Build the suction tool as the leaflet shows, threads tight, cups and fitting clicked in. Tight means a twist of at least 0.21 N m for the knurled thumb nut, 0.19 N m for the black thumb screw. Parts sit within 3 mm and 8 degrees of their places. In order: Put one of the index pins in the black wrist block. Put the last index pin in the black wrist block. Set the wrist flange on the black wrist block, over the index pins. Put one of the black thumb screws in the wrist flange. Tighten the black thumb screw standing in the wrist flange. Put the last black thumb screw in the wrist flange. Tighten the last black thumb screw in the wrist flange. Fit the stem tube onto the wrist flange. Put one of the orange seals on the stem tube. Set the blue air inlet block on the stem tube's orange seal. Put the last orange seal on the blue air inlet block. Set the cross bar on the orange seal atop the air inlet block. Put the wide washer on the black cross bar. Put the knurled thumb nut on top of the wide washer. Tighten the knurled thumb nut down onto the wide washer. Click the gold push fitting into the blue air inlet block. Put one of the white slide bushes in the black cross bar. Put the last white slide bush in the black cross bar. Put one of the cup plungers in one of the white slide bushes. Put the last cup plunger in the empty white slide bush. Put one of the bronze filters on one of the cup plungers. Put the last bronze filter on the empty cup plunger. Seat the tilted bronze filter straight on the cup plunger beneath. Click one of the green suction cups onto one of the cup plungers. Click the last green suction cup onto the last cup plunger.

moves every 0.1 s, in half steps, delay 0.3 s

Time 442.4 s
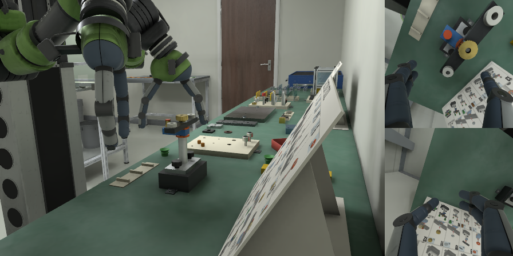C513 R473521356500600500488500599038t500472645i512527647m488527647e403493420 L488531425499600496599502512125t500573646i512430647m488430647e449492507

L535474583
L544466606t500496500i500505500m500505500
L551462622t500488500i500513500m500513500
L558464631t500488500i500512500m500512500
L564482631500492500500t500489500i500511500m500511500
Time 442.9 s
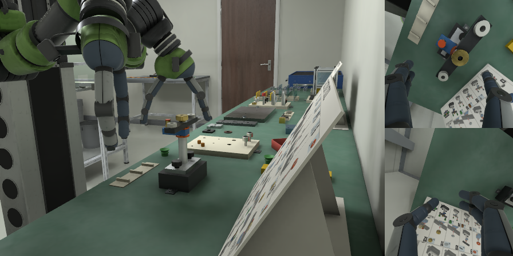C513 R473521356500600500488500599038t500472645i512527647m488527647e403493420 L491529431499600496599502512126t500575645i512426646m488426646e448493511

L569502625502484499500t500489500i500511500m500511500
L579530616503476501500t500489500i500512500m500512500
L586548605503470501500t500489500i500512500m500511500
L590564599503466501500t500489500i500512500m500512500
L592570597503464501500t500489500i500512500m500512500
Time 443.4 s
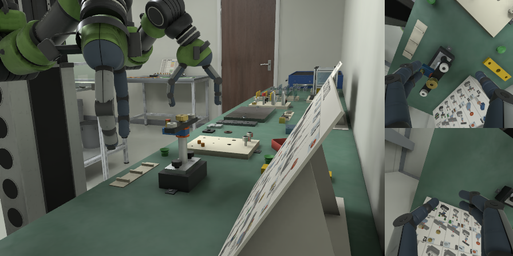C513 R473521356500600500488500599038t500472645i512527647m488527647e403493420 L503524455498600495599502515099t500559646i512443647m488443647e443493525

L594570598503462501500t500489500i500512500m500512500
L597568600503462501500t500489500i500512500m500512500
L597568600503462501500t500488500i500512500m500512500
L593568596503464501500t500488500i500512500m500512500
L587566590503470501500t500493500i500505500m500505500
